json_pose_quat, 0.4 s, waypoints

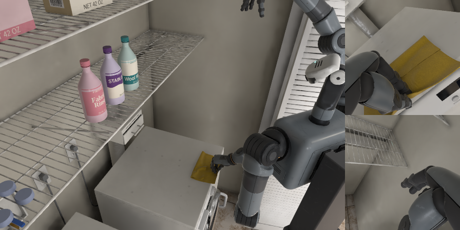R 511 2 1692, 0 0 -100, 100 0 0, 96, tips 17 -13 122, 29 106 124, 6 107 125, -18 107 121. L 403 143 868, 10 8 -99, -75 -65 -13, 0, tips 16 -37 125, 24 -51 125, 6 -50 126, -13 -47 121. Camera -411 765 1955, 75 -32 -58, -38 -92 1
{"right": {"position": [0.511, 0.002, 1.692], "rotation": [0.000, -0.707, -0.707, 0.000], "gripper": 0.096, "thumb": [0.017, -0.013, 0.122], "index": [0.029, 0.106, 0.124], "middle": [0.006, 0.107, 0.125], "ring": [-0.018, 0.107, 0.121]}, "left": {"position": [0.403, 0.143, 0.868], "rotation": [0.059, -0.908, 0.413, -0.031], "gripper": 0.000, "thumb": [0.016, -0.037, 0.125], "index": [0.024, -0.051, 0.125], "middle": [0.006, -0.050, 0.126], "ring": [-0.013, -0.047, 0.121]}}

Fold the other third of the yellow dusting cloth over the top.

{"left": {"position": [0.409, 0.148, 0.872], "rotation": [-0.062, -0.889, 0.453, 0.030], "thumb": [0.018, -0.055, 0.119], "index": [0.023, -0.042, 0.122], "middle": [0.006, -0.045, 0.123]}}
